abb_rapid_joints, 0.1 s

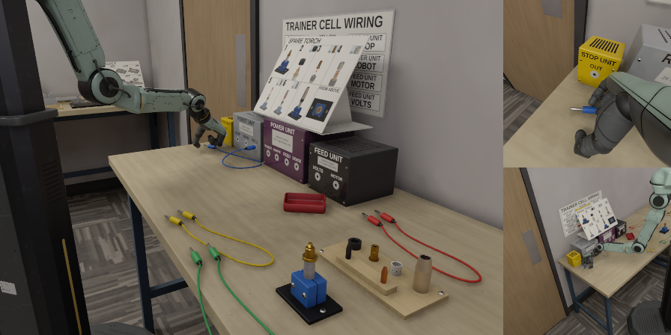R joints 26 12 71 18 -46 15, 642 -177 18, 22 39 -89, 77 -64 -9, 37, tips 20 17 139, 20 93 137, 8 53 89, -14 49 80. Torso joints 831. Base. Camera -764 -786 430, 91 27 -32, 28 -96 -1
MoveAbsJ [26.4,11.7,71.2,17.8,-46.2,15.2], vmax, fine, tool0;
g_MoveTo 37.2;
Set_thumb [19.6,16.7,139.5];
Set_index [20.3,93.4,137.5];
Set_middle [7.6,52.5,89.5];
Set_ring [-13.6,48.6,79.6];
Set_torso [830.5];
Set_base [0.0,0.0,0.0];

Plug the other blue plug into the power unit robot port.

MoveAbsJ [27.9,13.6,67.2,22.8,-45.1,6.3], vmax, fine, tool0;
g_MoveTo 30.7;
Set_thumb [21.7,22.0,129.5];
Set_index [21.8,89.6,130.9];
Set_middle [7.6,52.6,88.9];
Set_ring [-13.5,48.6,79.7];
Set_base [0.1,0.0,0.0];
